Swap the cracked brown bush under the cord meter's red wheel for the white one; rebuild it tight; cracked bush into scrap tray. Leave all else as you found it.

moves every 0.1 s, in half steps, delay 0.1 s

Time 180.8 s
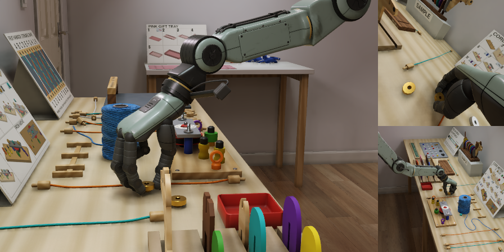C512 R477576468500600500410500457019t520536648i531573649m509575650r487552567e577490520

hold
R500500500
Rt501517495i498493498m499490496
Rt500506499i499498500m500497499
Rt500499500i500501500m500501500
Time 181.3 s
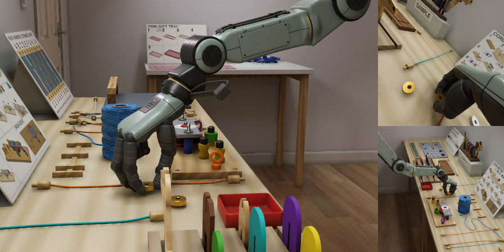C512 R477576469500600500410500457019t520536648i531573650m509575650r487552567e577490520

hold
Rm500501500
Rt500500499i500501500
Rt500498500i500503500m500503500
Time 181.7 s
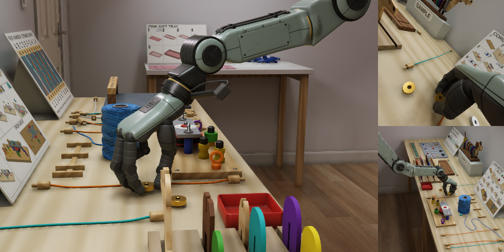C512 R477576469500600500410500457023t520534649i531575650m509577650r487552567e577490520

Rt500493500i500509500m500507500r500499503
Rt500491500i500510500m500509499r500499506
Rt500495500m500506500r500499506
Rm500502500r500499507
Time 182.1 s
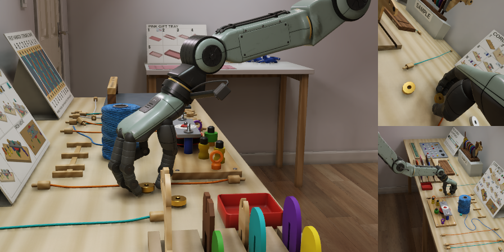C512 R477576469500600500410500457036t519528648i531583650m509584650r487551570e577490520

Ri499500500r500499506
Rr500498505
Rr500499503
hold
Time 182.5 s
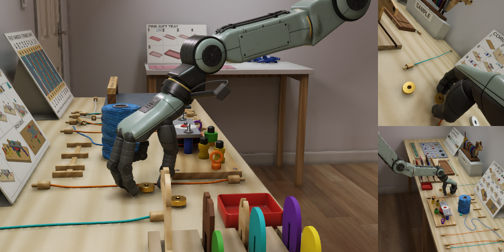C512 R477576469500600500410500457040t519526648i531585650m509586650r487549578e577490520

hold
R500490500500502500500t500496500i500505500m500504500
R500478500t500493500i500508500m500508500
R502468499500502500500t500490500i500511500m500510500
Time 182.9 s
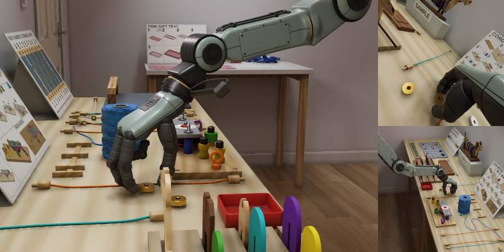C512 R477574469499600500409500458044t519525648i530587650m509588650r487549579e577490520

R503464503500502500500t500492500m500508500
R504462515500504500500
R509466531
R511468547500506500500
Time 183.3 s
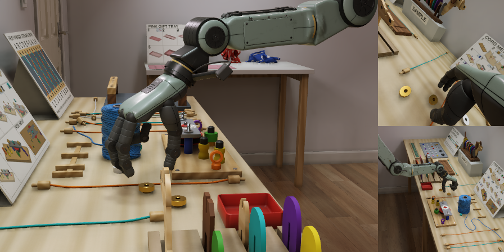C512 R478566471499600500408499460062t519516648i530597650m509597650r487549579e581493522

R514468558500508500500
R515466560501508498500
R515466560501508498500
R515468560500508500500
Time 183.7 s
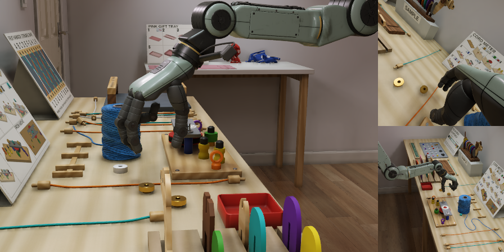C512 R481558483499600500406499465062t519516648i530597650m509597650r487549579e588498528

R515472562500508500500
R513476563501508498500
R512480565501508498500
R513488569502508499500
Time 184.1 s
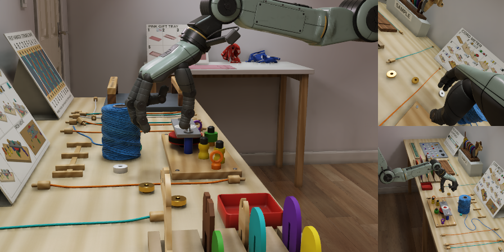C512 R485552497499600500404499471062t519516648i530597650m509597650r487549579e594501534

R515496570502508499500
R517498570500508500500
R517498568500508500500
R517498568501508498500
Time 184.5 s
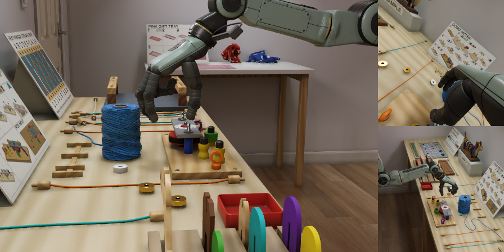C512 R488551511499600500403499477062t519516648i530597650m509597650r487549579e601503539

R517498570501508498500
R515496570500508500500
R517498568502508499500
R514504565502508499500
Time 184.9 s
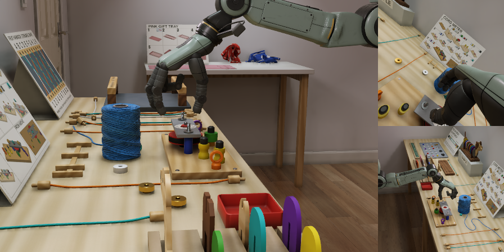C512 R492550529499600500401499484062t519516648i530597650m509597650r487549579e606505543

R510514559502508499500
R508528545
R508540527500504500500
R504544513
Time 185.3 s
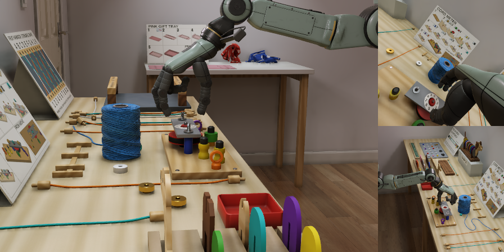C512 R494555540500600500401500488062t519516648i530597650m509597650r487549579e609506545

R501542504
R500534500
R501526498
hold
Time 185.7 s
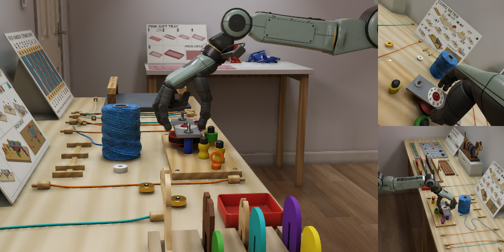C512 R495563541500600500401500489062t519516648i530597650m509597650r487549579e610506545

R500504500
R500500500
hold
Rt500503500i500498500m500498500
Rt500506500i500495500m500495500
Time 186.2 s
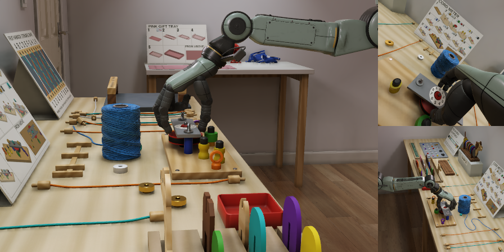C512 R495564541499600500401500489062t519516648i530597650m509597650r487549579e610506545

hold
Rt500505500i500495500m500495500
Rt500499500i500495500m500495500
Ri500499500m500495500
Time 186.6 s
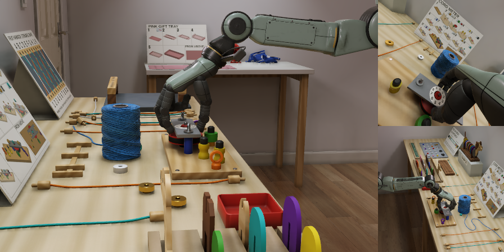C512 R495564541499600500401500489052t519521648i530592650m509592650r487549579e610506545

Rt501508499i500497500m499497499r500500499
Rt502520497i500494499m499494498r500500496
Rt502528495i499489498m499491497
Rt502525495m500490497r500500496
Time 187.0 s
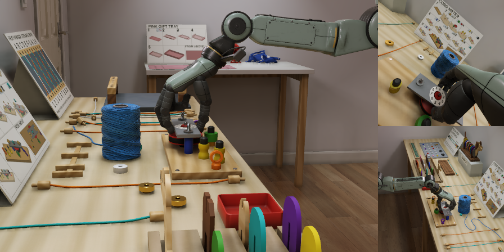C512 R495564541500600500401500489049t520522648i531590650m508590650r487549577e610506545

Rt502526495i499486498m500487497r500500497
Rr500500497
Rr500501497
Rr500501497
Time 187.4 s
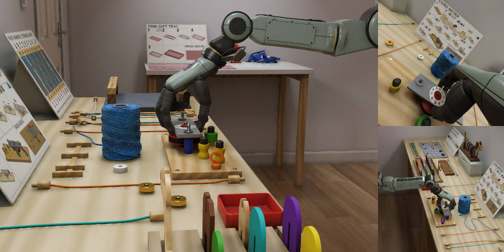C512 R495564541499600500401499489048t519522649i531590650m508590650r487549573e610506545

hold
Rr500501497
R500496500
R500494500
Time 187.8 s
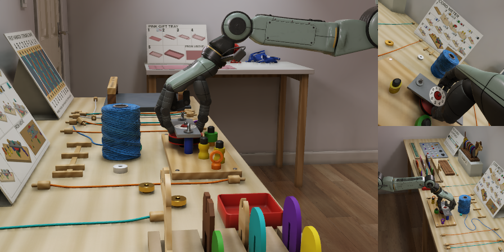C512 R495564541500600500401500489048t519522649i531590650m508590650r487550570e610506545

R500490500t502525494r500501498
R500488500
R500486500
R498484501
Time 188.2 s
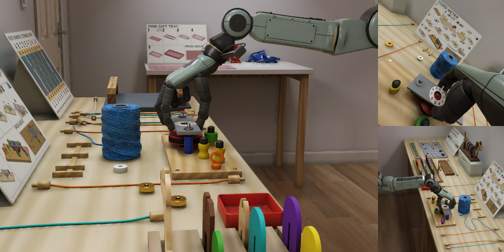C512 R495562541499600500401499489048t519522648i531590650m509590650r487551567e610506545

R498484501
R498486501
R500486500
R500484500
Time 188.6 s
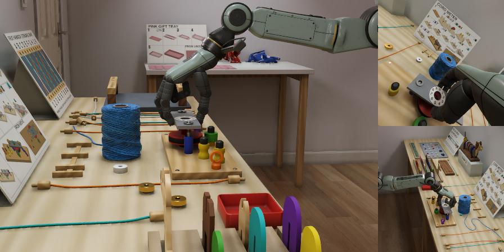C512 R495559541499600500401499489048t519522648i531589650m509589650r487551567e610506545

R500486500
R500490500t502524495i498488498m499489497
R500492500
R500492500
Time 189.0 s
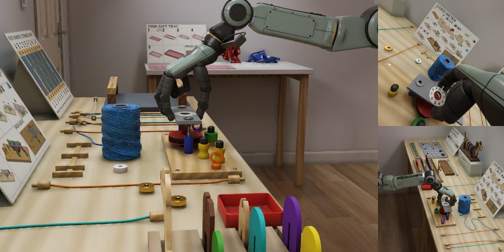C512 R495556541499600500401499489048t519522648i531589650m508590650r487551567e610506545

hold
Rt502525494i499487497
hold
hold
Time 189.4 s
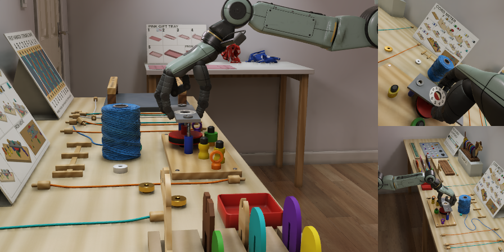C512 R495556541499600500401499489048t519522648i530590650m508590650r487551567e610506545

R500496492500498500500
R500494484
R500492477500498500500
R498490471500496500500
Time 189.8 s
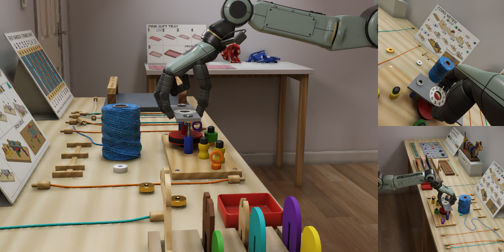C512 R495555539499600500401500488048t519522648i530590650m508590650r487551567e610506545

R496490464500496500500
R495494460500494500500
R495496452500492500500
R494496448500490500500
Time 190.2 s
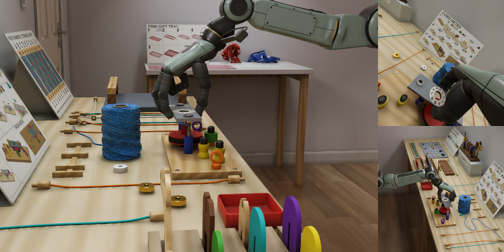C512 R494553531499600501401500484048t519522648i530590650m508590650r487551567e609505544

R493498444500488500500
R493502444498488501500t501526495m500488497
R493502446498488501500
R494500448500490500500
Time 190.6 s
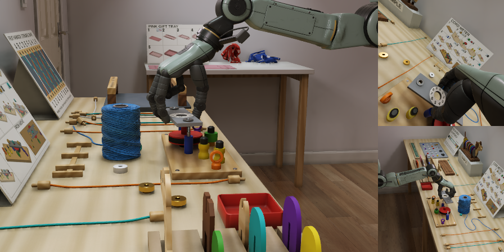C512 R492553519499600501403500476048t519522648i530590650m508590650r487551567e606505541

R494498448500490500500
R493500446498488501500
R493502446498488501500
R493502446500490500500
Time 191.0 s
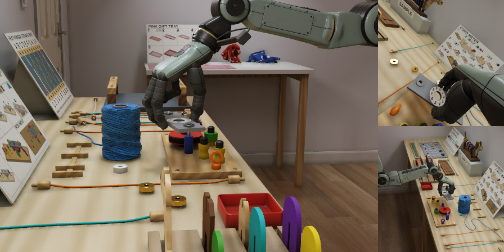C512 R491554506499600501406500467048t519522649i530589650m508590650r487551567e602504539

R493502446500490500500
R493500446498488501500
R495500445498488501500t502525495
R493502446500490500500
